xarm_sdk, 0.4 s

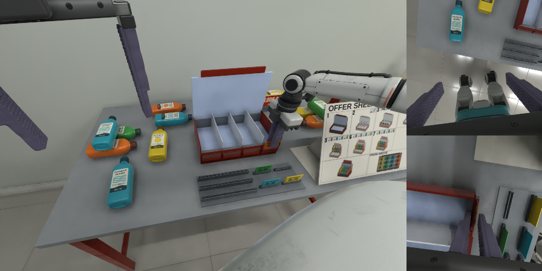R 398 -516 84, 0 0 -100, -94 34 0, 16. L 373 -1 412, 0 0 -100, 0 -100 0, 128. Base. Head -30 43. Camera 142 -41 552, 63 -37 -68, -50 -87 0
right.set_servo_cartesian([398.1, -516.4, 84.2, 179.9, 0.0, -109.7])
right.set_gripper_position(105)
left.set_servo_cartesian([372.5, -0.5, 412.2, -180.0, 0.0, 0.0])
left.set_gripper_position(850)
base.move(0.0, 0.0, 0.0)
head.move(-30.0, 43.1)

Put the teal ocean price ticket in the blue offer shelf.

right.set_servo_cartesian([397.5, -517.3, 93.0, 179.9, 0.0, -109.7])
left.set_servo_cartesian([372.6, -0.6, 412.1, -180.0, 0.0, 0.0])
head.move(-30.1, 43.1)
